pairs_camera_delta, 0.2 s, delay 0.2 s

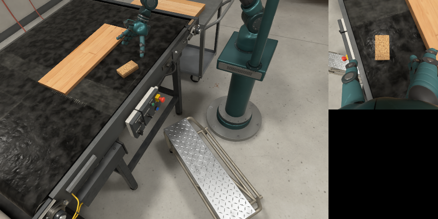R -167 -333 1196, -38 80 46, -68 -58 45, 126, tips 0 -76 144, 35 99 132, 12 74 147, -12 74 147, -35 99 132. Camera 1715, -10 -60 -79

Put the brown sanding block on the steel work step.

position x=-11 y=+26 z=+15 grip=-7 thumb thumb_x=+0 thumb_y=+8 thumb_z=+0 index index_x=+0 index_y=+4 index_z=-4 middle middle_x=+0 middle_y=-8 middle_z=+0 ring ring_x=+0 ring_y=-8 ring_z=+0 little little_x=+0 little_y=+4 little_z=-4
